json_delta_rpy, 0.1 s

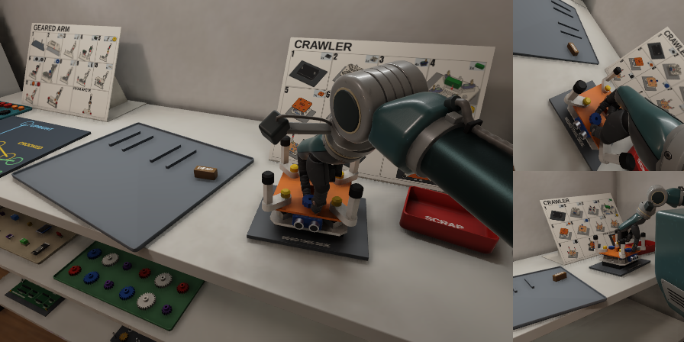R 518 -22 79, 0 0 -100, 59 81 0, 10, tips 13 29 124, 15 64 125, 7 44 70, -10 40 62, -21 39 56. Camera 171 -230 377, 62 59 -53, 68 -73 -1

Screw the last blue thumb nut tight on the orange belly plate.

{"arm": {"position": {"x": -0.1, "y": 0.0, "z": -1.1}, "rotation": {"roll": 0.0, "pitch": -0.2, "yaw": -10.3}, "grip": 0.00, "middle": {"middle_x": 0.0, "middle_y": 0.1, "middle_z": -1.6}, "ring": {"ring_x": 0.1, "ring_y": -0.1, "ring_z": -1.5}}}
